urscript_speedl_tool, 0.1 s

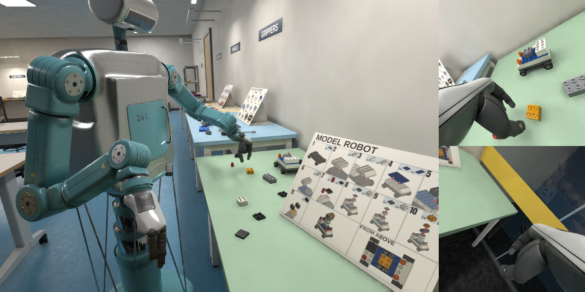R -146 356 445, 0 100 0, 44 0 -90, 15, tips 15 26 124, 15 68 125, 7 44 74. L 108 384 1146, 1 100 -1, -69 0 -73, 20, tips 15 -23 124, 15 -71 125, 6 -44 74. Base. Camera 458, -1 27 96, 100 4 0

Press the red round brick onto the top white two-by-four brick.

speedl(in_tool([0.000, 0.000, 0.000, 0.00, 0.00, 0.00]), a=5) # right
rq_move(217) # right
set_thumb([0.000, 0.000, 0.000]) # right
set_index([0.000, 0.000, 0.000]) # right
set_middle([0.000, 0.000, 0.000]) # right
speedl(in_tool([-0.210, -0.071, 0.031, 0.07, -0.04, -0.35]), a=5) # left
rq_move(202) # left
set_thumb([0.000, 0.000, 0.000]) # left
set_index([0.000, 0.000, 0.000]) # left
set_middle([0.000, 0.000, 0.000]) # left
set_base([0.000, 0.000, 0.00])
